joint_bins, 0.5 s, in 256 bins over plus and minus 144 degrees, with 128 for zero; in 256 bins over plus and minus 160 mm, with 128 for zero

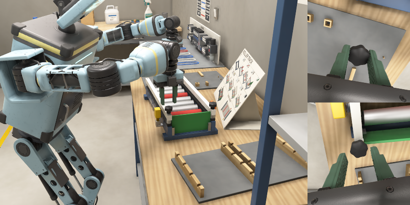R joints 118 18 -88 83 -85 95 -57, 531 -65 180, 0 0 -100, 85 53 0, 41. L joints 108 76 -73 95 90 -103 -47, 452 499 186, 0 0 -100, -92 -40 0, 31. Torso joints 447. Base. Camera 735 -1192 682, -21 89 -41, 98 22 -2

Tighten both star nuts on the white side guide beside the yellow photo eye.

128 128 128 128 128 128 125 94 127 130 129 139 131 128 155 48 128 128 128 128
